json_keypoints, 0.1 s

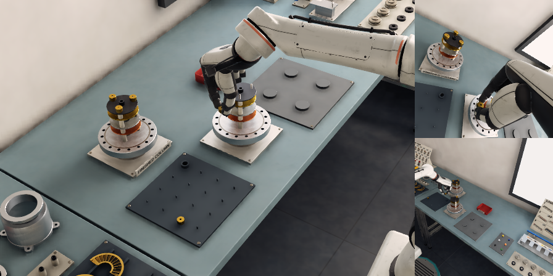R 604 -24 174, -1 0 -100, 88 -47 0, 3, tips 21 49 176, 23 83 178, 9 64 89, -15 61 80, -31 60 72. Base. Camera 3 968 1079, 41 -63 -66, -86 -51 -5
{"arm": {"points": [605.1, -23.4, 294.4, 594.3, -18.4, 174.4, 614.6, -29.4, 174.3], "thumb": [21.5, 49.2, 176.1], "index": [22.9, 82.9, 178.4], "middle": [9.5, 64.2, 89.3], "ring": [-14.7, 61.4, 79.5], "little": [-31.1, 59.7, 72.2]}, "base": [0.0, 0.0, 0.000]}

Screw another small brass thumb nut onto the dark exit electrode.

{"arm": {"points": [601.2, -55.1, 312.6, 591.4, -51.4, 192.6, 610.6, -58.1, 192.5], "thumb": [22.3, 58.6, 173.4], "index": [24.3, 72.8, 175.3], "middle": [9.4, 64.2, 89.1], "ring": [-14.7, 61.2, 79.5], "little": [-30.2, 59.1, 72.6]}, "base": [0.0, -0.1, 0.000]}
